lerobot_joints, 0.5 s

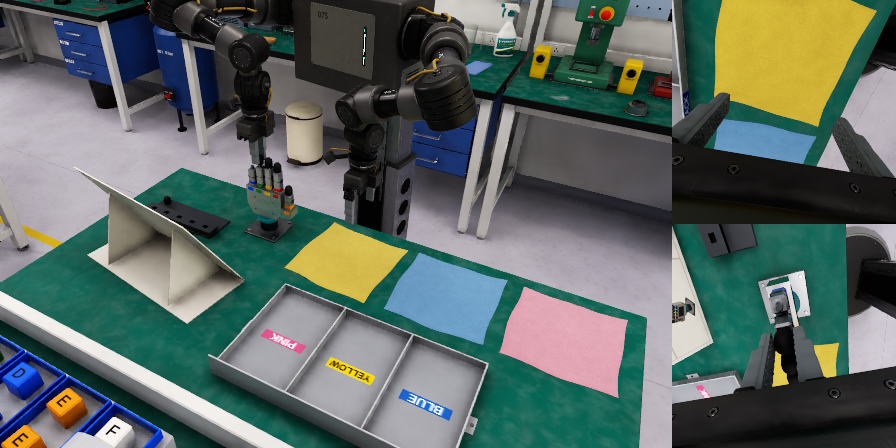R joints 101 9 -109 121 -69 1 100, 398 -75 238, 0 0 -100, -98 -18 0, 21. L joints 93 34 -117 137 -70 -16 109, 351 237 182, 0 0 -100, -98 -18 0, 110. Torso joints 888. Base. Camera 1250 853 924, -64 -49 -59, -62 79 1
{"right_j1.pos": 101.1, "right_j2.pos": 9.0, "right_j3.pos": -109.5, "right_j4.pos": 121.1, "right_j5.pos": -69.2, "right_j6.pos": 0.6, "right_j7.pos": 100.1, "right_grip.pos": 19, "left_j1.pos": 93.3, "left_j2.pos": 34.5, "left_j3.pos": -116.9, "left_j4.pos": 137.0, "left_j5.pos": -70.1, "left_j6.pos": -16.0, "left_j7.pos": 109.1, "left_grip.pos": 100, "t1.pos": 888.4, "forward.pos": 0.0, "left.pos": 0.0, "turn_left.pos": 0.0}

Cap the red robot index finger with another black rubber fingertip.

{"right_j1.pos": 100.0, "right_j2.pos": 8.9, "right_j3.pos": -110.1, "right_j4.pos": 120.6, "right_j5.pos": -69.0, "right_j6.pos": -0.5, "right_j7.pos": 99.7, "right_grip.pos": 13, "left_j1.pos": 93.3, "left_j2.pos": 34.5, "left_j3.pos": -116.8, "left_j4.pos": 136.8, "left_j5.pos": -70.1, "left_j6.pos": -15.9, "left_j7.pos": 108.9, "left_grip.pos": 100, "t1.pos": 888.2, "forward.pos": 0.0, "left.pos": 0.0, "turn_left.pos": 0.0}
